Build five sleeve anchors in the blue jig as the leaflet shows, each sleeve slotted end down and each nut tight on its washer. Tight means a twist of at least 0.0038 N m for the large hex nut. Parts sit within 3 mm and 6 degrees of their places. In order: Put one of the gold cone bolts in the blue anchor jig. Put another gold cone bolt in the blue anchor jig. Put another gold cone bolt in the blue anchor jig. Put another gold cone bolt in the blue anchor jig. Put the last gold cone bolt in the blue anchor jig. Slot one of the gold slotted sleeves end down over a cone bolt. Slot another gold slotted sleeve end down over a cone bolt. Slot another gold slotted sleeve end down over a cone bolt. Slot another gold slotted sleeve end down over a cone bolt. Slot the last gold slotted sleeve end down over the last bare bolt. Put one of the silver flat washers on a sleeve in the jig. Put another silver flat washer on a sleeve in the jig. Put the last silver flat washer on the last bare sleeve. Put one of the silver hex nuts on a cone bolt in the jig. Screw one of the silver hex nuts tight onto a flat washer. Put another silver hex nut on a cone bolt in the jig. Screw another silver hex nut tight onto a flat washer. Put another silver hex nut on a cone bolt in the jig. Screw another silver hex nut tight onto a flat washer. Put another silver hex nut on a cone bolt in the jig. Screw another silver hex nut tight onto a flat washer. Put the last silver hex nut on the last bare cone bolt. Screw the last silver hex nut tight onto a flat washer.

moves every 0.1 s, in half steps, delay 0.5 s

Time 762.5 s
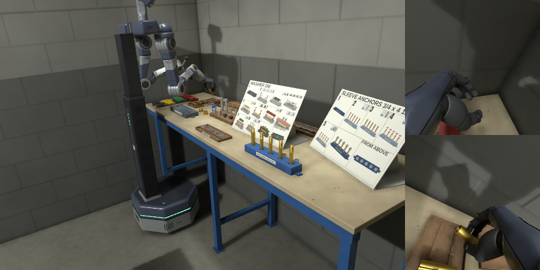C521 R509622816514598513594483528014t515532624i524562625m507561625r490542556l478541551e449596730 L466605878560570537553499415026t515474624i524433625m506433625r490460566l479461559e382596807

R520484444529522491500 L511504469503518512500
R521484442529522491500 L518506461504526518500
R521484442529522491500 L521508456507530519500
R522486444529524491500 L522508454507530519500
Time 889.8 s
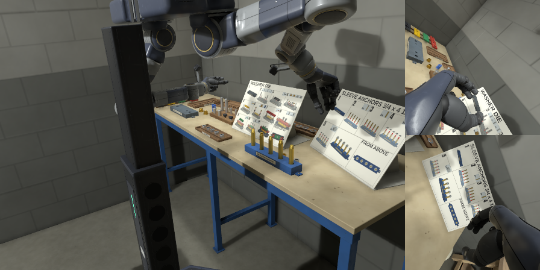C521 R595571479522593472578500562034t515522624i523572626m507572626r490540566l479539559e562491404 L523568616594508533532505406034t515478624i524428626m507429626r490460566l479461559e423571527

L568460431544540521500
L564470430547540526500
L556484431550540531500e547518524
L547500438552538537500
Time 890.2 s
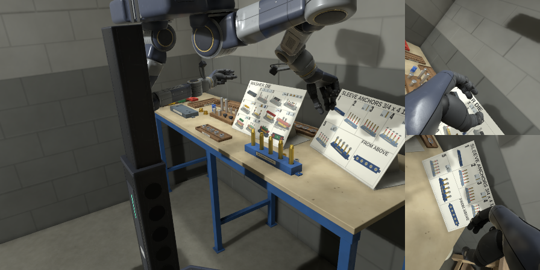C521 R595571479522593472578500562034t515522624i523572626m507572626r490540566l479539559e562491404 L538558606599509512509526404034t515478624i524428626m507429626r490460566l479461559e430575529

L534516451553532543500
L519530467552528547500
L503540487549522552500
L489544507548516555500
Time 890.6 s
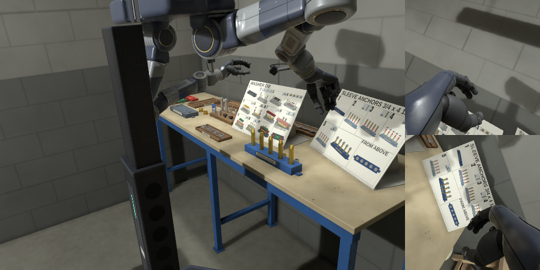C521 R595571479522593472578500562034t515522624i523572626m507572626r490540566l479539559e562491404 L551551592597523490479552417034t515478624i524428626m507429626r490460566l479461559e437579532

L475546524544510555500
L460542540540504556500e541502542
L450534551536498555500
L438528560534492556500
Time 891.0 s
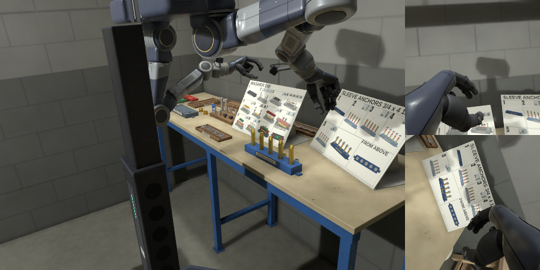C521 R595571479522593472578500562034t515522624i523572626m507572626r490540566l479539559e562491404 L559556580580558484442566452034t515478624i524428626m507429626r490460566l479461559e447582538

L435518554526488549500
L435510548520486543500e519496539
L438502543516486535500
L443498536513486530500
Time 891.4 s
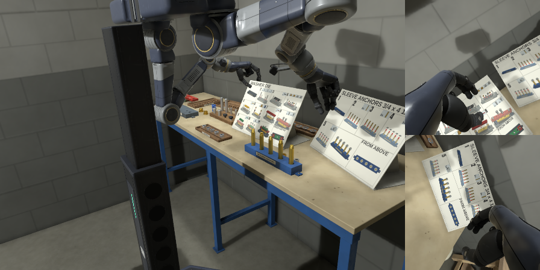C521 R595571479522593472578500562034t515522624i523572626m507572626r490540566l479539559e562491404 L554567585549587503415548478034t515478624i524428626m507429626r490460566l479461559e457583546

L453496525508488525500
L465494518507490519500
L478496511505494511500
L489498505501496506500
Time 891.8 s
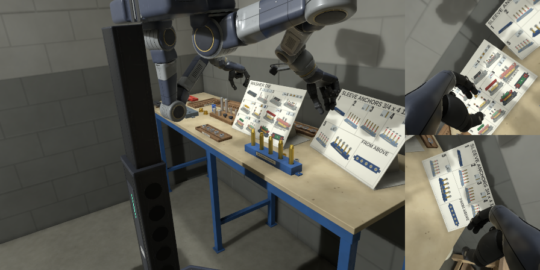C521 R595571479522593472578500562034t515522624i523572626m507572626r490540566l479539559e562491404 L539572599512596526404518478034t515478624i524428626m507429626r490460566l479461559e462583555

L494500501500498502500
hold
hold
Le496500509
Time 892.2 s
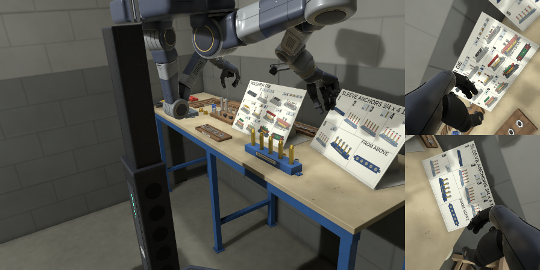C521 R595571479522593472578500562034t515522624i523572626m507572626r490540566l479539559e562491404 L528571606491594533405502470034t515478624i524428626m507429626r490460566l479461559e465582559

Le490498519
Le485496524
Le484494526
Le480494529
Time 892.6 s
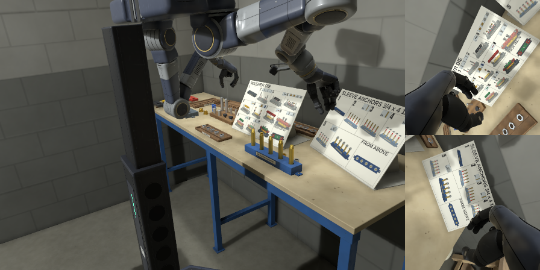C521 R595571479522593472578500562034t515522624i523572626m507572626r490540566l479539559e562491404 L526571606488593534405500468034t515478624i524428626m507429626r490460566l479461559e465582560

Le479492532
L498498500e477488534
Le474486539
Le471484544
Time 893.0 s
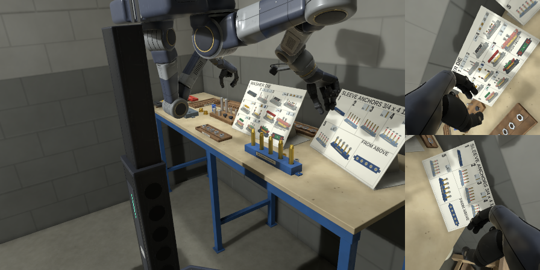C521 R595571479522593472578500562034t515522624i523572626m507572626r490540566l479539559e562491404 L527571606488593534405500468034t515478624i524428626m507429626r490460566l479461559e463581563

Le470480548
Le467474551
Le466468555
Le465462560
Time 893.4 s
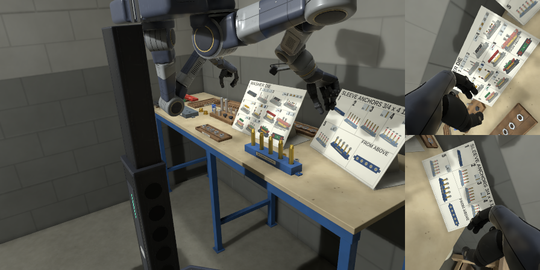C521 R595571479522593472578500562034t515522624i523572626m507572626r490540566l479539559e562491404 L527571606488593534405500468034t515478624i524428626m507429626r490460566l479461559e459580570

Le465456562
Le467448561
Le469440561
L498498499e471434560
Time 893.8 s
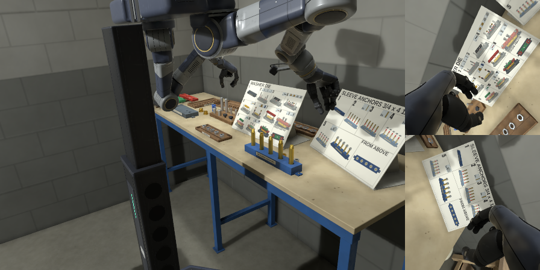C521 R595571479522593472578500562034t515522624i523572626m507572626r490540566l479539559e562491404 L527571606488593534405500468034t515478624i524428626m507429626r490460566l479461559e450573583

Le475428559
Le478424556
Le483418551
Le488414546
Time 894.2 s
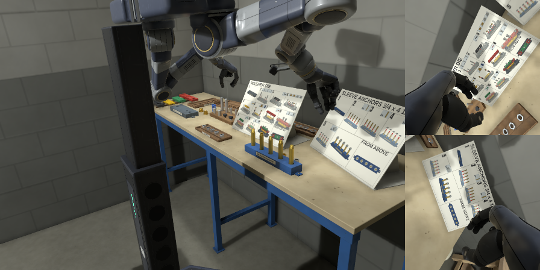C521 R595571479522593472578500562034t515522624i523572626m507572626r490540566l479539559e562491404 L527571607488593534405500468034t515478624i524428626m507429626r490460566l479461559e444565593

Le493410541
Le498406537
Le503404530
Le510404524
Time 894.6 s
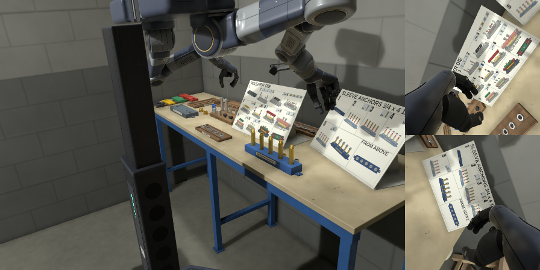C521 R595571479522593472578500562034t515522624i523572626m507572626r490540566l479539559e562491404 L526571607488593534405500468034t515478624i524428626m507429626r490460566l479461559e438545609

Le515402519
Le519402512
R498498499 L498498499e524404505
Le518438500
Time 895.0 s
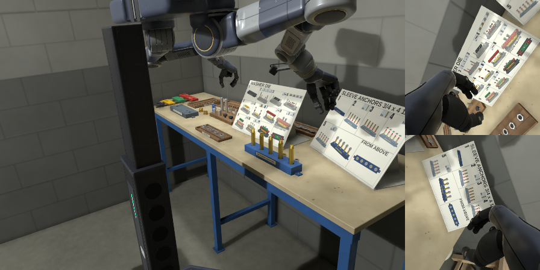C521 R595571479522593472578500562034t515522624i523572626m507572626r490540566l479539559e562491404 L526571607488593534405500468034t515478624i524428626m507429626r490460566l479461559e437529616

hold
hold
hold
hold
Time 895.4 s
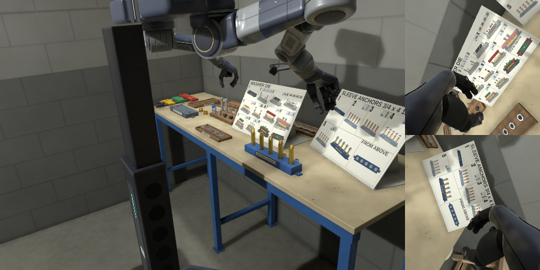C521 R595571479522593472578500562034t515522624i523572626m507572626r490540566l479539559e562491404 L526571607488593534405500468034t515478624i524428626m507429626r490460566l479461559e440507620

hold
Rt500496501i500505501m499496498
Rt500486502i498516502m498483487
Rt500474501i496525501m499474469
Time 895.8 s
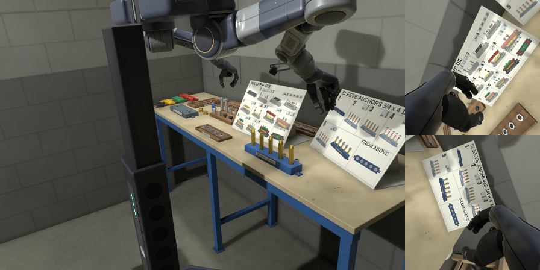C521 R595571479522593472578500562034t515522624i523572626m507572626r490540566l479539559e561491404 L526571606488593534405500468034t515478624i524428626m507429626r490460566l479461559e442499620

Rt500471498i495527497m500477460
Rt501479497i494518496m501490469
Rt500490497m501498481
Rm501500491
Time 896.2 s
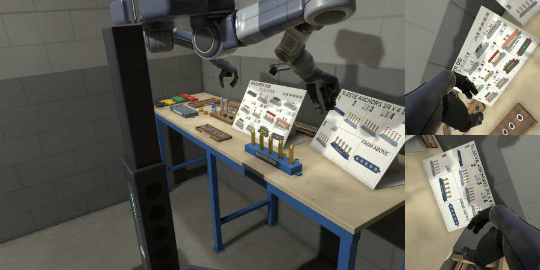C521 R595571479522593472578500562039t515518625i523578627m505565621r490540566l479539559e562491404 L526571606488593534405500468034t515478624i524428626m507429626r490460566l479461559e442500620

Rm500500495
Rm500500498
Lt500503501i499495501m499504498
Lt500514502i497484502m498517486
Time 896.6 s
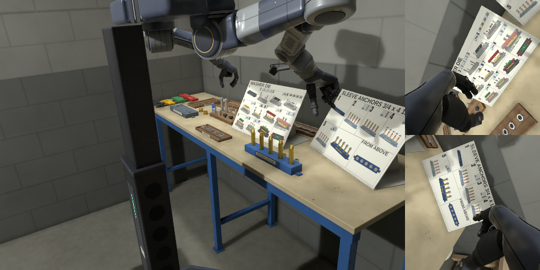C521 R595571479522593472578500562068t515490624i517603625m506543581r490540566l479539559e562491404 L526571607488593534405500468034t515478624i524428626m507429626r490460566l479461559e442500620

Lt499525500i494474500m499524470
Lt500528498i493474497m500521456
Lt500521497i494483496m501511468
hold
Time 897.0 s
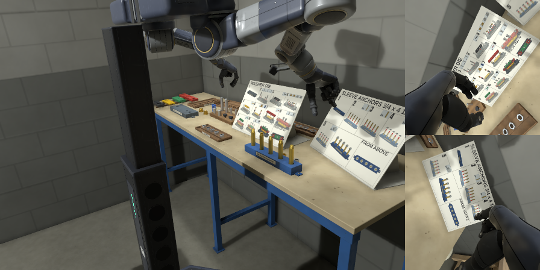C521 R595571479522593472578500562071t515488623i516606624m506544575r490540566l479539559e562491404 L526571606488593534405500468035t515479625i524427626m507430625r490460566l479461559e442500620

Lm500501494
Lm500499496
hold
hold
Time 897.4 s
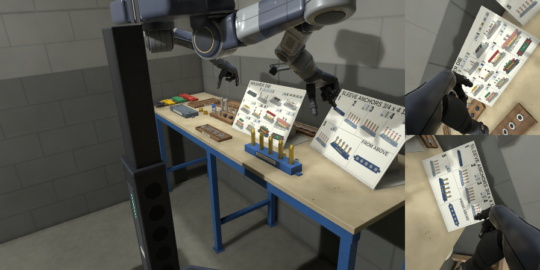C521 R595571479522593472578500562071t515488623i516606624m506544575r490540566l479539559e562491404 L526571606488593534405500468063t515506625i517399625m506456586r490460566l479461559e442500620

hold
hold
hold
hold
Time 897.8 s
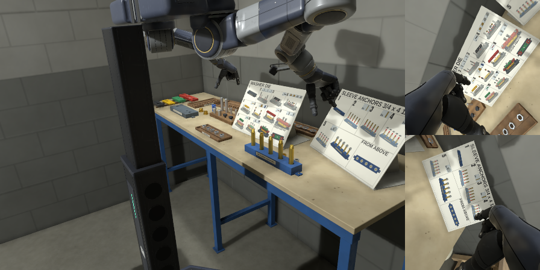C521 R595571479522593472578500562071t515488623i516606624m506544575r490540566l479539559e562491404 L526571606488593534405500468071t515512623i515395624m506456575r490460566l479461559e442500620

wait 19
Re503510497
Re500530490
Re496546484
Re495538489
hold
hold
hold
hold
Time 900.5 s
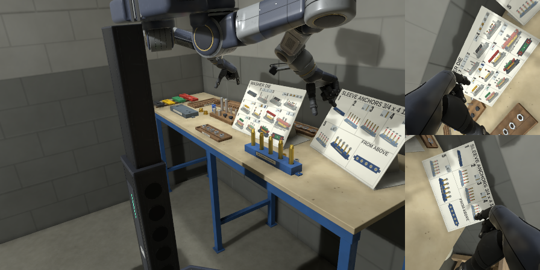C521 R595571480522593472578500562071t515488623i516606624m506544575r490540566l479539559e561497402 L526571607488593534405500468071t515512623i515395624m506456575r490460566l479461559e442500620

hold
hold
B504501504
B512501510
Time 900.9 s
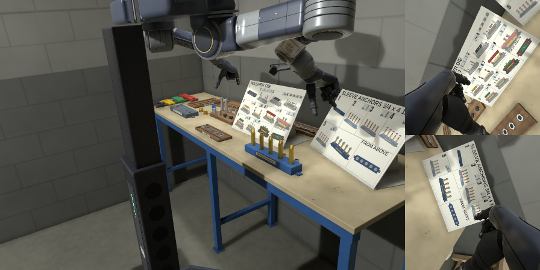C521 R595571479522593472578500562071t515488623i516606624m506544575r490540566l479539559e561499401 L526571606488593534405500468071t515512623i515395624m506456575r490460566l479461559e442500620

B520502516
B527504522
B533505528
B539506534
B544506538
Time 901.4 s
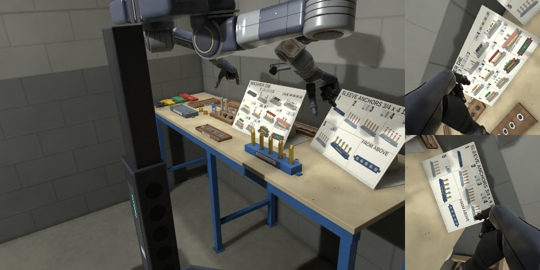C521 R596571481523593472578500563071t515488623i516606624m506544575r490540566l479539559e562499402 L526571607488593534406500467071t515512623i515395624m506456575r490460566l479461559e442500620

B548507541
B551508544
B553509546
B554509547
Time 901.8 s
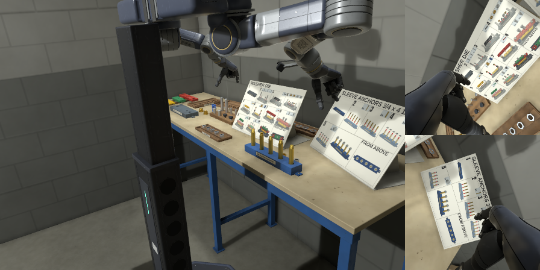C521 R607571499525593474573500569071t515488623i516606624m506544575r490540566l479539559e577499416 L528571619486593533408500460072t515512623i515395624m506456575r490460566l479461559e443500625

B554508547
B554508546
B552508544
B548508541
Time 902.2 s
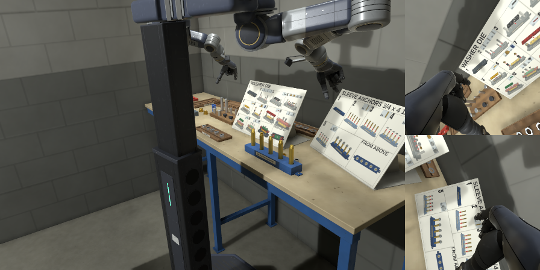C521 R624571536528593478562500579071t515488623i516606624m506544575r490540566l479539559e608499452 L528571643481593531415500447072t515512623i515395624m506456575r490460566l479461559e442500637

B544507538
B540506534
B534504529
B527503523
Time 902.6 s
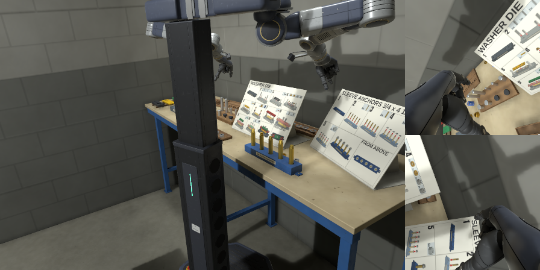C521 R635571573531593482550500587071t515488623i516606624m506544575r490540566l479539559e631499488 L524571666477593527424500435072t515512623i515395624m506456575r490460566l479461559e440500647

B520503517
B513502511
hold
hold
